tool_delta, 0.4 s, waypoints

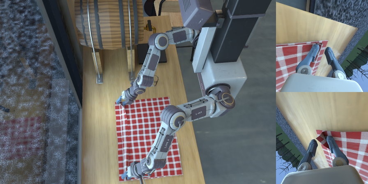R -94 1360 765, -57 82 -6, 82 57 8, 26. L -55 1363 348, -57 82 -6, -82 -57 -7, 16. Base. Camera 1391, 0 85 52, 100 0 0

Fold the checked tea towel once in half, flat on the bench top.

R514499429491500504511 L501552508
